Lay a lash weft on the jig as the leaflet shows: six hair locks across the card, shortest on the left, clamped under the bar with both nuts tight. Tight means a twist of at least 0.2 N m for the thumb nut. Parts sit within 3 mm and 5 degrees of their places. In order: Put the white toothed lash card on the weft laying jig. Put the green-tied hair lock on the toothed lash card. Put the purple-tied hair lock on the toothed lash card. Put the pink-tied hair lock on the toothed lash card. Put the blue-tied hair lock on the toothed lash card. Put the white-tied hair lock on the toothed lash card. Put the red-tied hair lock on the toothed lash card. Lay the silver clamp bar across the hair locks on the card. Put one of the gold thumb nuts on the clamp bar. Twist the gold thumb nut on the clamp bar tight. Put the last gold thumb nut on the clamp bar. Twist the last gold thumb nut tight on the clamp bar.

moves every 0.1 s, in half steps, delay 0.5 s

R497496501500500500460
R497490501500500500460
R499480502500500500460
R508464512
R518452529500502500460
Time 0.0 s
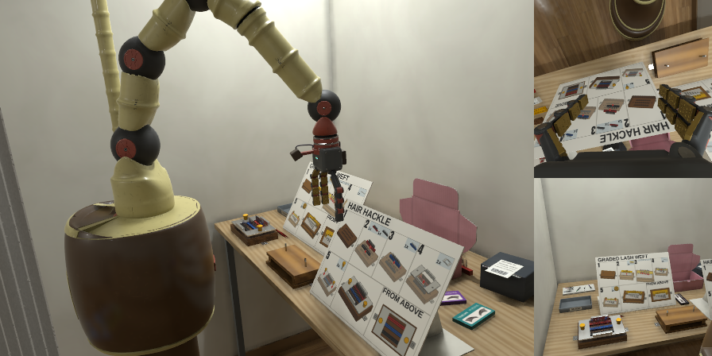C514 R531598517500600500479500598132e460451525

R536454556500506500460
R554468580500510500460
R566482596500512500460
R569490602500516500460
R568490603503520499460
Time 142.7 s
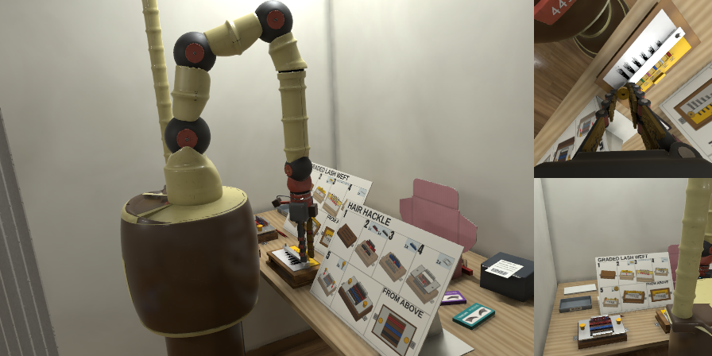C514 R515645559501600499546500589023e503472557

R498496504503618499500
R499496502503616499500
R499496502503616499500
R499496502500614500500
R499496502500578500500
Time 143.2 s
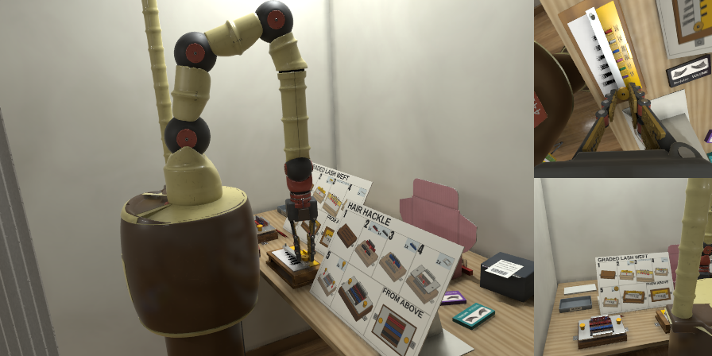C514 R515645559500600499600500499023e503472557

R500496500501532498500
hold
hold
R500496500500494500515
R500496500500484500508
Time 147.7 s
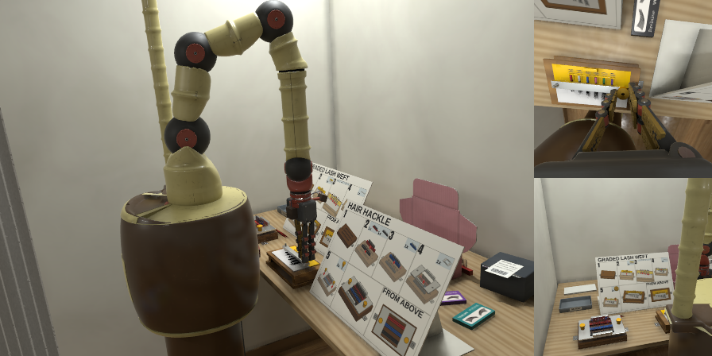C514 R515645559500600500545500410023e504472557

R498498499500620500500
R498498499500620500500
R498498499500620500500
R498498499500610500500
R498498499500568500500
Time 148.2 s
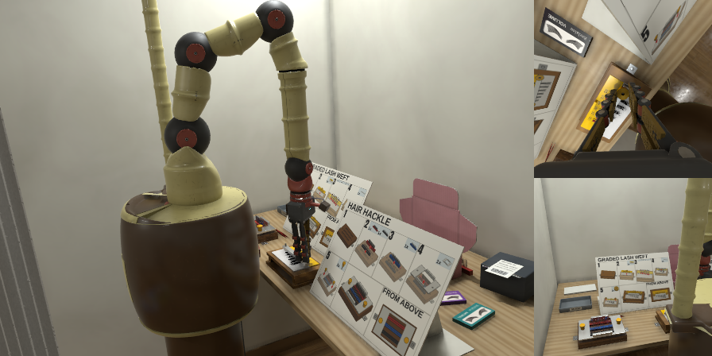C514 R515645559500600500439500421023e504472557

R496498498500524500500
hold
hold
R496498498500496500514
R496498498500486500508
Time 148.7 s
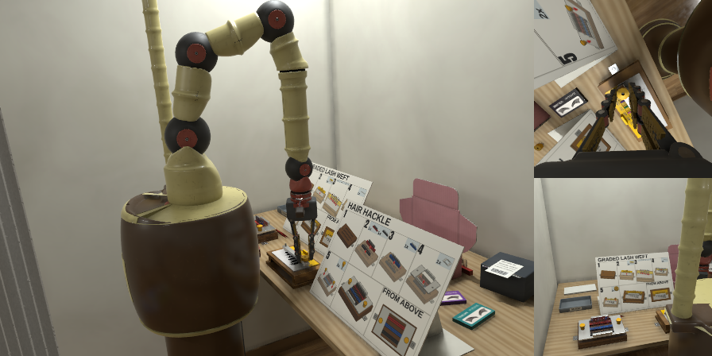C514 R515645559500600500401500514023e504472557

R496498498500450500500
R496498498500414500500
R498498499501396498500
R500498500501390498500
R498498499500390500500
R498498499500390500500
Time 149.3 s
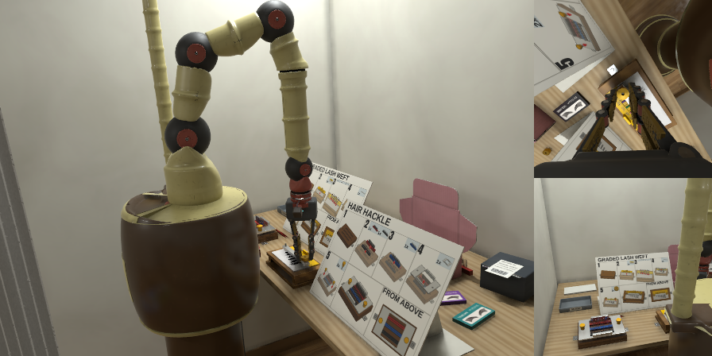C514 R515645559500600500401500514023e504472557

R499498497500390500500
R499498497500392500500
R496498498500392500500
R496498498501390498500
R498496499501390498500
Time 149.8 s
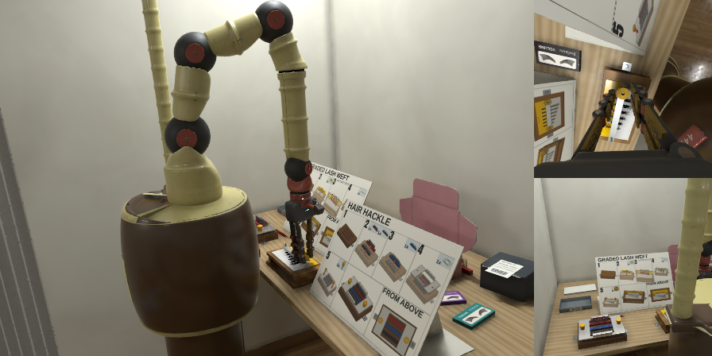C514 R515645559500600500430500429031e504472557

R498496499500392500500
R499498497500392500500
R499500497500392500500
R496498498500390500500
R496498498500390500500
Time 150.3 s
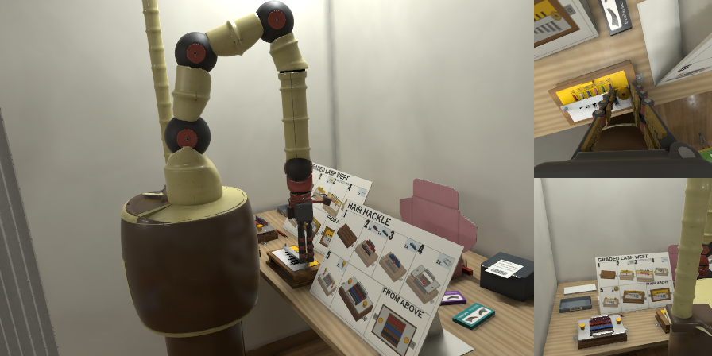C514 R515646559500600500526500403031e503472557

R499498497500392500500
R499498497500392500500
R498498499501390498500
R496498498501390498500
R497496497500392500500
